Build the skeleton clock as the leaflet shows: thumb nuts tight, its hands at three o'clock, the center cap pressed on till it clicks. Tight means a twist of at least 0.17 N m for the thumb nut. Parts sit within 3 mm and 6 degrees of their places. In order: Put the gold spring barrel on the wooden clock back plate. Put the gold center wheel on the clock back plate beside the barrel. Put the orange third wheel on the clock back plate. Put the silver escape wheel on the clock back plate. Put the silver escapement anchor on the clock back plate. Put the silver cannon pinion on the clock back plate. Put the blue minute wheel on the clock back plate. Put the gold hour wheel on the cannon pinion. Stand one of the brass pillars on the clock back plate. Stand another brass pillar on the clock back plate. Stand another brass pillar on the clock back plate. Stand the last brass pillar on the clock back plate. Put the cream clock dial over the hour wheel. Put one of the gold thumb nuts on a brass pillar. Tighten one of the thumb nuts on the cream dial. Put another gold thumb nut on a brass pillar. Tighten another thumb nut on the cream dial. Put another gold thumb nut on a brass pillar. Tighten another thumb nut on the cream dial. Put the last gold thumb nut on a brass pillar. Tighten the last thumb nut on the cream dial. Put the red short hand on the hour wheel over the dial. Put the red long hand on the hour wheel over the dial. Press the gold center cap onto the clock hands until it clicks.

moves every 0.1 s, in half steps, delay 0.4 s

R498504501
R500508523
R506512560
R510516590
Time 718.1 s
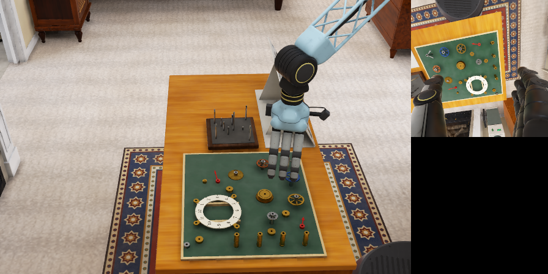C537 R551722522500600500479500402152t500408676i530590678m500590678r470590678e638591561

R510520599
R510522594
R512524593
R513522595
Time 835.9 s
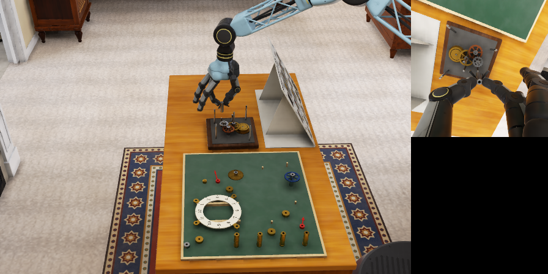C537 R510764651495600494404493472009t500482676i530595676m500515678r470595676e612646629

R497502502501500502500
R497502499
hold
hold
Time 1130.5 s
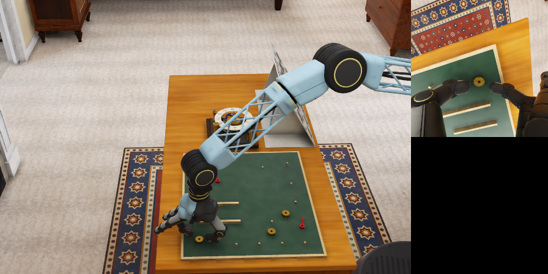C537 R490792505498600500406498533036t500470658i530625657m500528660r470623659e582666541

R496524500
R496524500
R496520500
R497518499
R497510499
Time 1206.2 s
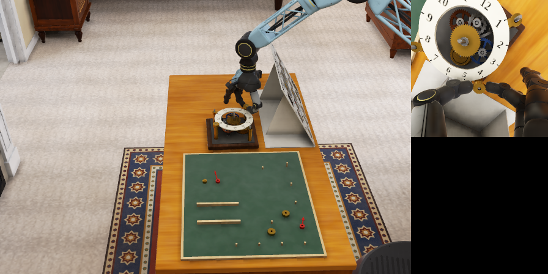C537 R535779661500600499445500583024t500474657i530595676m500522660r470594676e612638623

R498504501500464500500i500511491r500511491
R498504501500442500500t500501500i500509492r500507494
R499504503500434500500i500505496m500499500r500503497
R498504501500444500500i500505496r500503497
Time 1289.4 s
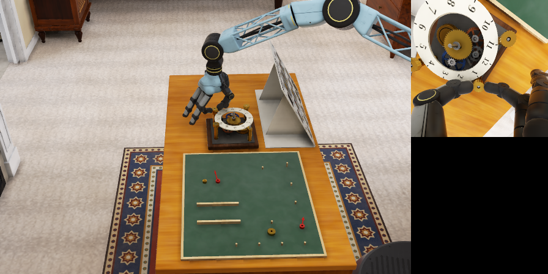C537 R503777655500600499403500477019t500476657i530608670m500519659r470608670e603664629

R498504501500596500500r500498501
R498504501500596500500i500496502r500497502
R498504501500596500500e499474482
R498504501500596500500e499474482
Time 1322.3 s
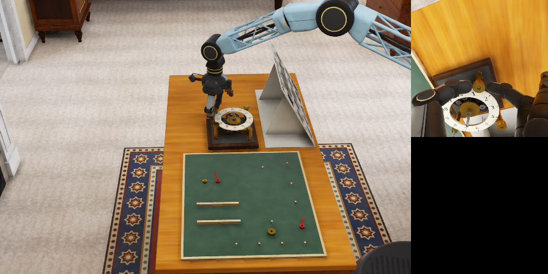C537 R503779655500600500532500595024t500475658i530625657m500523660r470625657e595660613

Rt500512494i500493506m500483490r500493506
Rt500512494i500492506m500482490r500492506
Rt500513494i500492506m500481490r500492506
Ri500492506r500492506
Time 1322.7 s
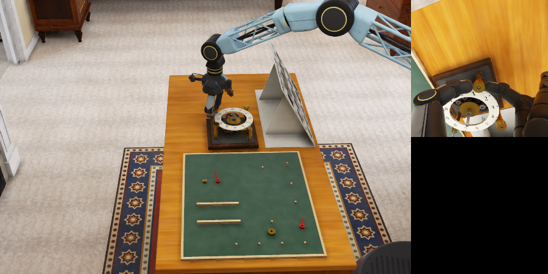C537 R503779655500600500532500595021t500475658i530624657m500520660r470624657e595660613

Ri500492505r500492505
Ri500492505r500492505
Ri500492505r500492505
Ri500492505r500492505
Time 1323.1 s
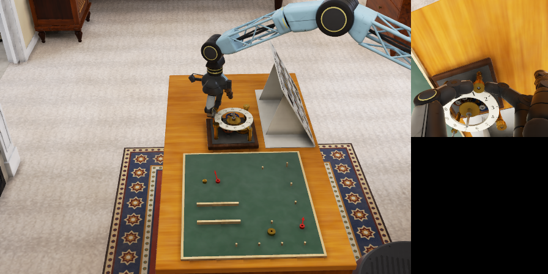C537 R503779655500600500532500595018t500477657i530614665m500518659r470614665e595660613

Ri500492505r500492505
hold
hold
hold
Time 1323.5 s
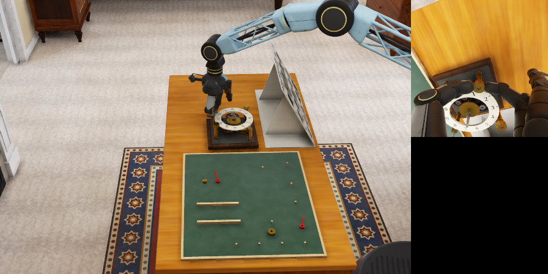C537 R503779655500600500532500595018t500477657i530605671m500519659r470605671e595660613

hold
R497502499500504500500
R497502499500510500500
R497502499500512500500
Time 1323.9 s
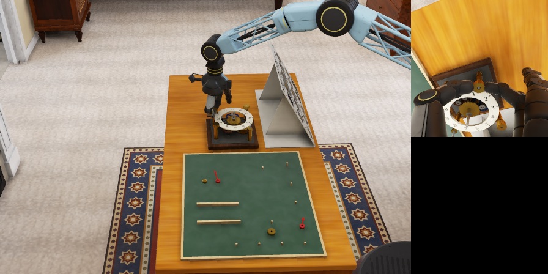C537 R503779655500600500532500595018t500477657i530598675m500519659r470598675e595660613

R496502500499514498500
R496502500499514498500
R496502500500512500500
R497502502500508500500
hold
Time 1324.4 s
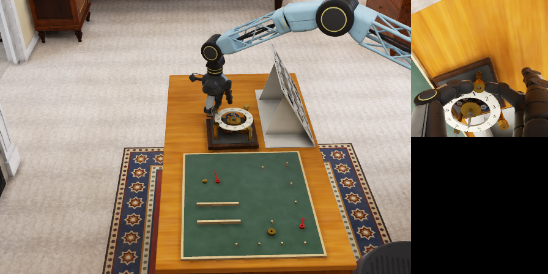C537 R503779655500600500539500592018t500477657i530598675m500519659r470598676e595660613

hold
hold
hold
hold
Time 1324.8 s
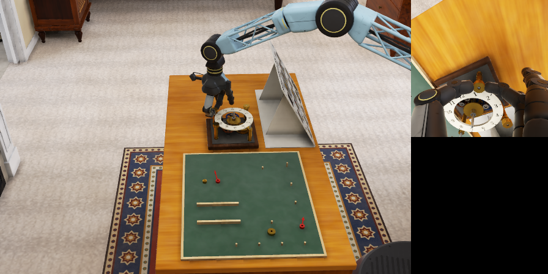C537 R503779655500600500544500590018t500477657i530598675m500519659r470598676e595660612

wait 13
R496504500500506500500
R497504499500510500500
R497502499500514500500
R497502502500514500500
R497502502500514500500
R497504502500512500500
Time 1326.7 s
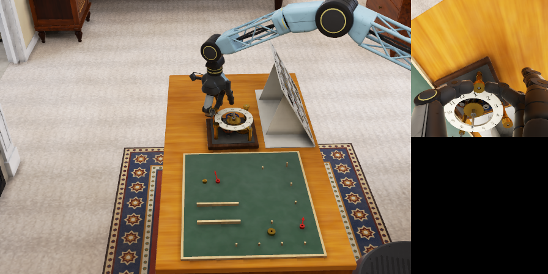C537 R503779655500600500546500589018t500477657i530598675m500519659r470598676e595660612

hold
hold
hold
hold
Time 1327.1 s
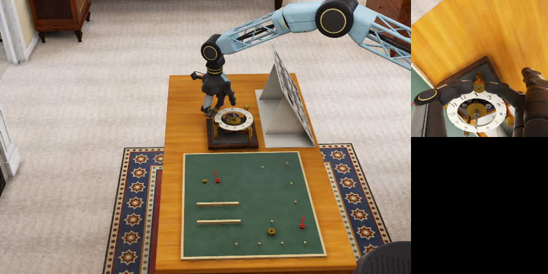C537 R503779655500600500554500584018t500477657i530598675m500519659r470598676e594660611

hold
R496502500499502498500
hold
hold
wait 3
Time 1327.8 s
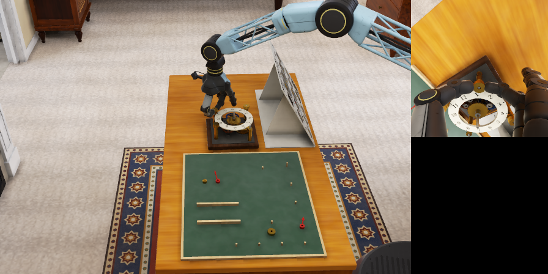C537 R503779655500600500555500584018t500477657i530598675m500519659r470598676e594660611

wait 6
R497504502500506500500
R497504502500510500500e509478504
R497502502500514500500
R496502500500514500500
R497502499500512500500
R497504499500512500500
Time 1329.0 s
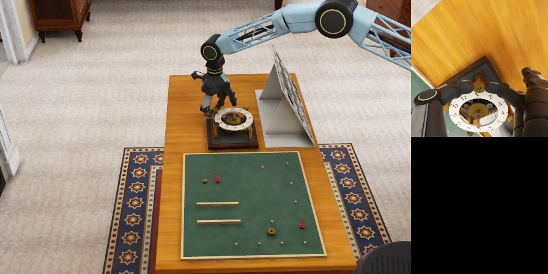C537 R503779655500600500558500582018t500477657i530598675m500519659r470598676e594660611

hold
hold
hold
hold
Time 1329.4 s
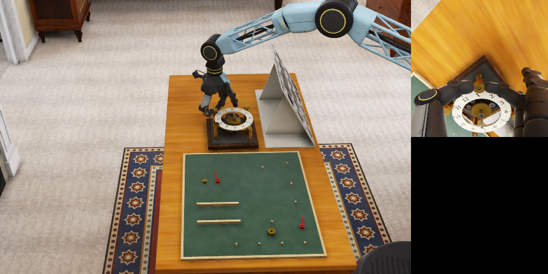C537 R503779655500600500565500576018t500478657i530598675m500519659r470598676e594660611

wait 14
Rt500508496m500486493
Rt500502499m500496499
Rt500499500m500500501
Rm500501500
Rt500499500
Rt500499500m500500499
Rt500496500m500503499
Rt500493500i500511494m500507500r500511494
Rt500494500i500516491r500518488
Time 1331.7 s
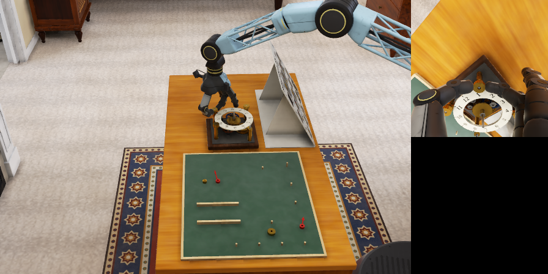C537 R503779655500600500565500576023t500475658i530598675m500521660r470598676e594660611

Rt500498500i500515491m500503500r500518488
Ri500511492r500515489
Ri500507494r500510492
R498500501i500506495r500506495
R498494501i500506495r500503497
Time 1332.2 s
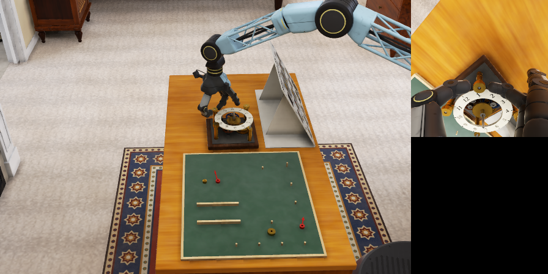C537 R503779655500600500565500576034t500470657i530614666m500527660r470616664e594660611

R497484502i500505496
R497468502i500505496
R496460500i500505496r500504497
R496472500i500505496
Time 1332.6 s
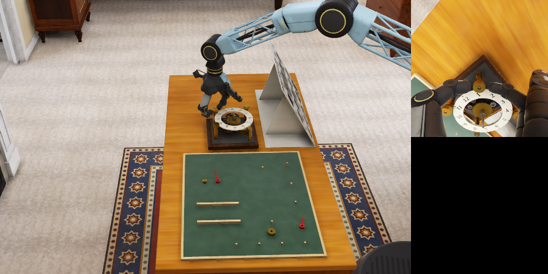C537 R503777655500600500565500576033t500471657i530617664m500527660r470622659e594659611

R496494500499500498500i500504496r500502498
Ri500503497
hold
R498502501t500499500m500501500
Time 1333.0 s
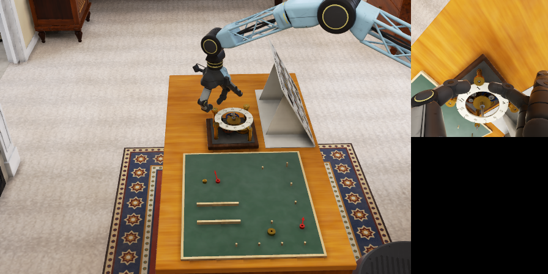C537 R503771655500600500566500576033t500471657i530622659m500527660r470624657e595655610

R499480494500494500500
R500452481500484500500
R503446463500474500500
R510472447500468500500
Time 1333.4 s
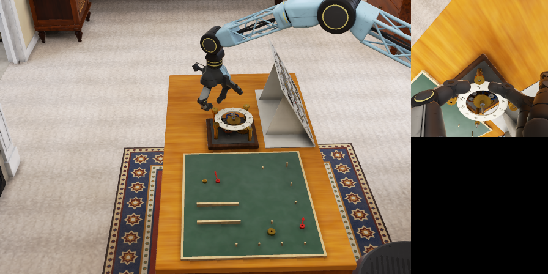C537 R503771655500600500565500576034t500470657i530624657m500527660r470624657e595656610

R512498439499464498500
R511502437499462498500
R514500438500460500500
R513500441500460500500
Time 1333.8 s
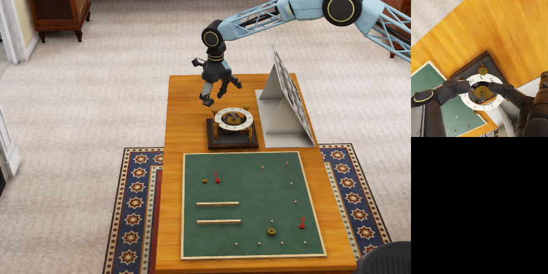C537 R505763647499600500550500586035t500470657i530624657m500528660r470624657e598646607

R517500439502462499500
R517500436499462498500e526450485
R516500434499462498500e528452488
R516500437499462498500
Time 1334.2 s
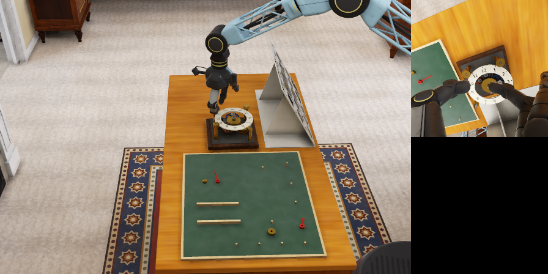C537 R508762636499600500528500596035t500470657i530624657m500528660r470624657e601638603

R513500436500462500500
R512500434500462500500
R516504434499462498500
R519512430499464498500
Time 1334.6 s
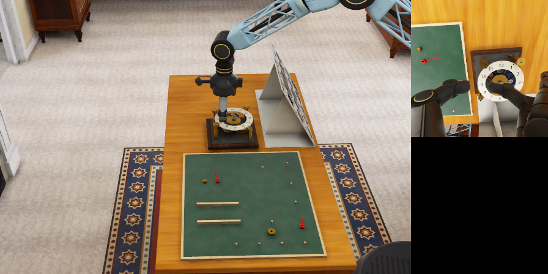C537 R512761624500600501502499600035t500470657i530624657m500528660r470624657e604631600

R521516427499464498500
R520514425500462500500
R521514427500462500500
R518514426500464500500
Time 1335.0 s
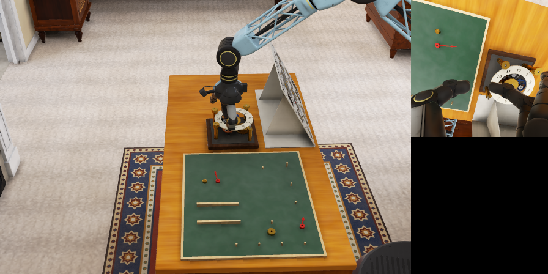C537 R516762610500600501475499597035t500470657i530624657m500528660r470624657e606627596

R517514424500464500500e517474485
R518514426499462498500e515476486
R519514428499462498500e514478485
R518514426500464500500
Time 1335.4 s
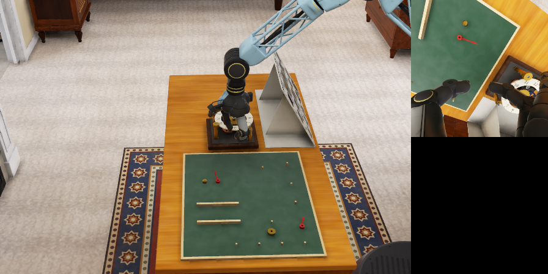C537 R521764593499600501448499586035t500470657i530624657m500528660r470624657e607623592

R519514423500464500500
R519514423500462500500
R518514426499462498500
R518516426499462498500
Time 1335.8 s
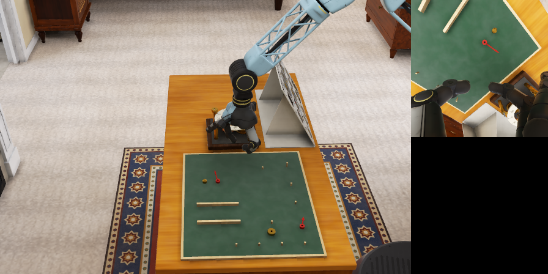C537 R525766580499600501430499571035t500470657i530624657m500528660r470624657e608621588

R517516427500464500500
R517516424498464501500
R517518427498462501500
R518524433499462498500e499498487
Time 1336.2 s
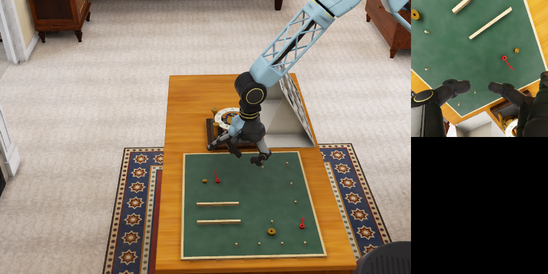C537 R529768565499600501414499551035t500470657i530624657m500528660r470624657e608619584

R517528436500462500500
R517530436500462500500
R518526433500462500500
R518526433500462500500
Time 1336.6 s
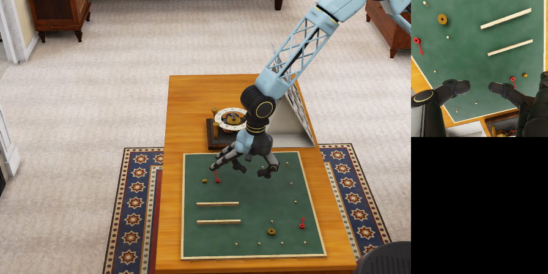C537 R533771551498600500404498526035t500470657i530624657m500528660r470624657e606620579

R516528434498462501500
R518530433498462501500
R519528435499462498500
R519528435500462500500
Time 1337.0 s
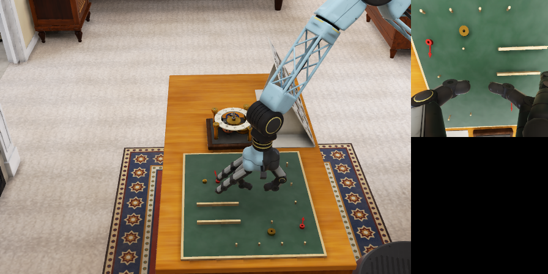C537 R538776538498600500400498500035t500470657i530624657m500528660r470624657e604622575

R518534438500466500500e489510474
R521544441500472500500
R515544451500482500500
R511538463
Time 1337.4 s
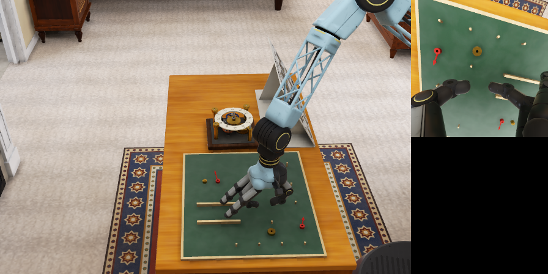C537 R542782523498600499405498470035t500470657i530624657m500528660r470624657e601626570

R505526478
R503520493
R500514500
R498508501
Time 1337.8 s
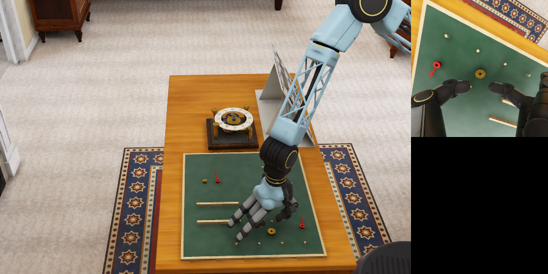C537 R546790514498600499408498460035t500470657i530624657m500528660r470624657e597631564

hold
hold
R497510502
R496518500
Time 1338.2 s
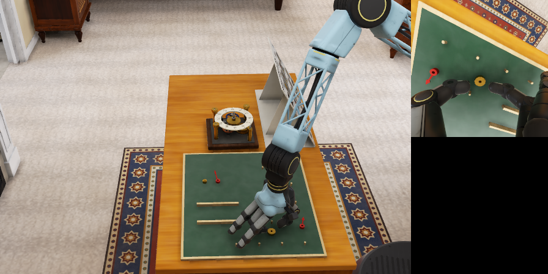C537 R546792513498600499408498460035t500470657i530624657m500528660r470624657e596632562

R496524500
R497522499
R497518499
R497516499
hold
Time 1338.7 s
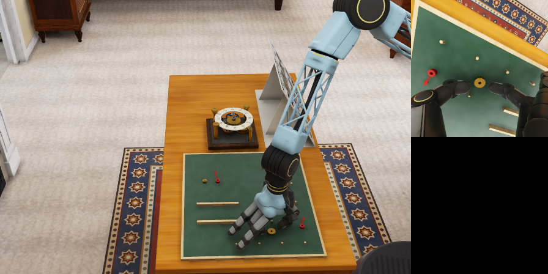C537 R546794513498600499408498460035t500470657i530624657m500528660r470624657e595634562

hold
hold
hold
Rt500502500m500499500
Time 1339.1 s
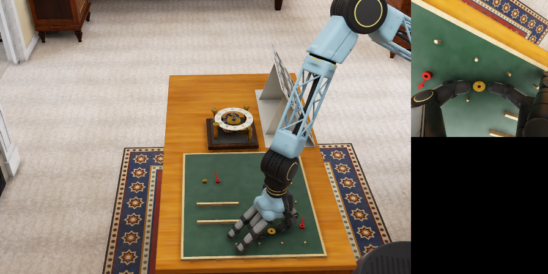C537 R546797513498600499408498460035t500470657i530624657m500528660r470624657e594635561

Rt500505500m500495500
hold
Rm500495500
Rt500503500m500495500
Rm500495500
Rt500503500m500495500
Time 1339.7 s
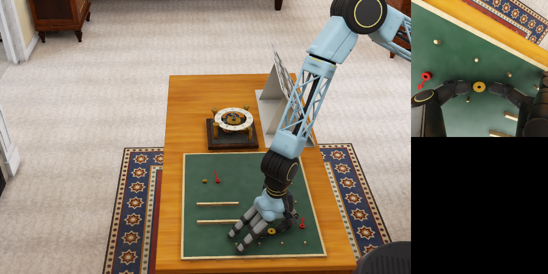C537 R546796513498600499408498460028t500473657i530624657m500524660r470624657e594635561

Rt500499500m500499500
Rt500501499i500497503m500497498r500497503
Ri500493506m500496498r500493506
Rt500503499i500493506m500495498r500493506
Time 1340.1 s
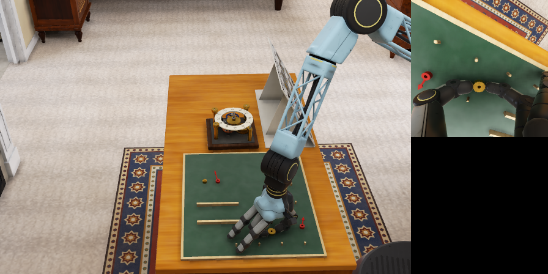C537 R546796513498600499408498460022t500475658i530624657m500520660r470624657e594635561

Ri500492506r500492506
Rt500503499i500492506r500492506
Ri500492506r500492506
Ri500492505m500495498r500492505
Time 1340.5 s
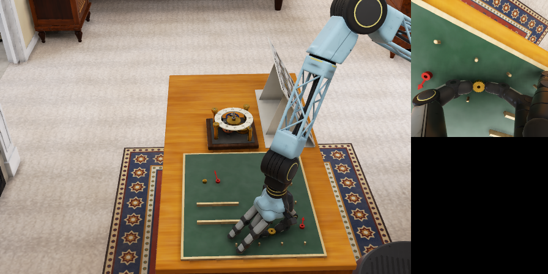C537 R546796513498600499408498460021t500475657i530620661m500520660r470620661e594635561

Rt500503499i500492505r500493505
hold
Ri500492505r500492505
R499502503i500492505r500494504
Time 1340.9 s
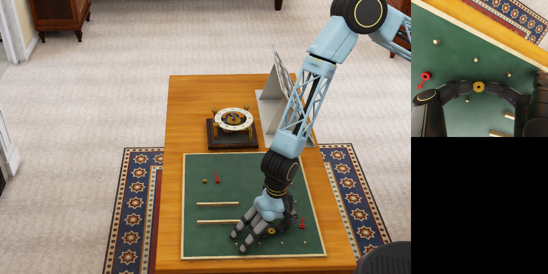C537 R545796513498600499408497460020t500475657i530614665m500519660r470614666e594635561

R499494503
R499488503i500492505r500494504
R499484503i500492504
R497482502
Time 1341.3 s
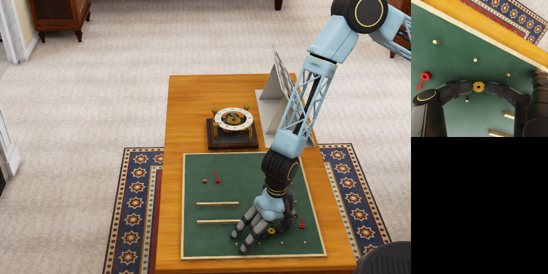C537 R545796513497600498408496460020t500475658i530611668m500519660r470611668e594634561

R497482502
R497486502
hold
hold
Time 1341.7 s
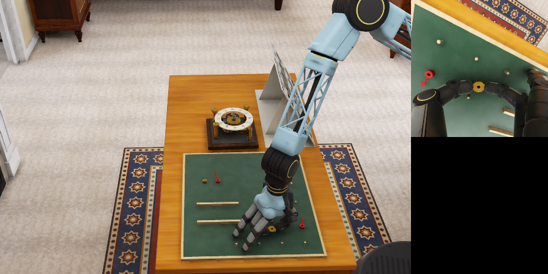C537 R546793513498600499408498460020t500475658i530602673m500519660r470606671e595632562

hold
R497472523499498498500
R494444548499494498500
R491440578500490500500e542450570
